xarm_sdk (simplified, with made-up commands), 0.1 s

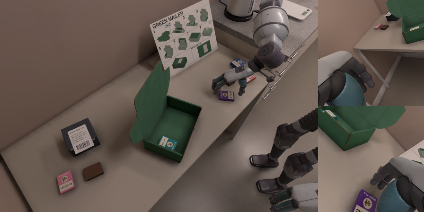R 522 -138 844, 0 0 -100, 99 -13 0, 104, tips 21 -4 153, 30 120 155, 6 120 154. L 482 400 958, 7 1 -100, -99 -13 -7, 47, tips 21 -25 153, 30 -91 155, 6 -92 155. Base. Camera 870 528 1628, 0 -59 -81, -100 0 0
right.set_servo_cartesian([521.5, -138.2, 843.9, -179.8, 0.0, 82.8])
right.set_gripper_position(744)
right.move_thumb(21.1, -4.2, 153.1)
right.move_index(30.1, 120.4, 154.5)
right.move_middle(5.6, 120.3, 154.4)
left.set_servo_cartesian([481.8, 400.3, 957.9, -175.9, -0.2, -82.7])
left.set_gripper_position(332)
left.move_thumb(21.4, -24.6, 152.8)
left.move_index(30.2, -91.4, 155.0)
left.move_middle(5.5, -91.7, 154.7)
base.move(0.0, 0.0, 0.0)

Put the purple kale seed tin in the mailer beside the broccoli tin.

right.set_servo_cartesian([519.5, -138.2, 821.9, -179.9, -0.1, 82.8])
right.set_gripper_position(753)
right.move_thumb(21.2, -4.9, 153.2)
right.move_index(30.0, 121.1, 154.5)
right.move_middle(5.6, 121.3, 154.4)
left.set_servo_cartesian([481.3, 400.5, 957.0, -175.9, -0.2, -82.7])
left.set_gripper_position(336)
left.move_thumb(21.5, -24.4, 152.8)
left.move_index(30.2, -91.3, 155.0)
left.move_middle(5.5, -91.7, 154.8)
base.move(-0.1, 0.0, 0.0)
